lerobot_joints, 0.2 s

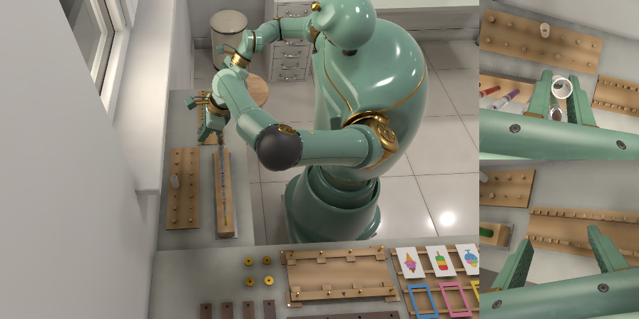R joints 43 54 -32 141 77 -95 -106, 480 -184 876, 57 34 -75, 34 -92 -16, 66. L joints 136 24 -113 111 -116 82 63, 543 78 959, 42 0 -91, 0 -100 0, 18. Torso joints 203. Base. Camera 483 788 1809, -4 -58 -81, -100 7 0
{"right_j1.pos": 43.2, "right_j2.pos": 53.7, "right_j3.pos": -31.8, "right_j4.pos": 141.1, "right_j5.pos": 77.0, "right_j6.pos": -95.4, "right_j7.pos": -105.7, "right_grip.pos": 60, "left_j1.pos": 135.7, "left_j2.pos": 24.1, "left_j3.pos": -112.6, "left_j4.pos": 111.4, "left_j5.pos": -115.8, "left_j6.pos": 82.2, "left_j7.pos": 63.1, "left_grip.pos": 17, "t1.pos": 202.9, "forward.pos": 0.0, "left.pos": 0.0, "turn_left.pos": 0.0}

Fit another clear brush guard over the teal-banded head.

{"right_j1.pos": 43.2, "right_j2.pos": 53.7, "right_j3.pos": -31.8, "right_j4.pos": 141.1, "right_j5.pos": 77.0, "right_j6.pos": -95.5, "right_j7.pos": -105.6, "right_grip.pos": 60, "left_j1.pos": 137.0, "left_j2.pos": 23.1, "left_j3.pos": -110.8, "left_j4.pos": 115.4, "left_j5.pos": -115.7, "left_j6.pos": 84.2, "left_j7.pos": 67.1, "left_grip.pos": 0, "t1.pos": 203.0, "forward.pos": 0.0, "left.pos": 0.1, "turn_left.pos": 0.0}
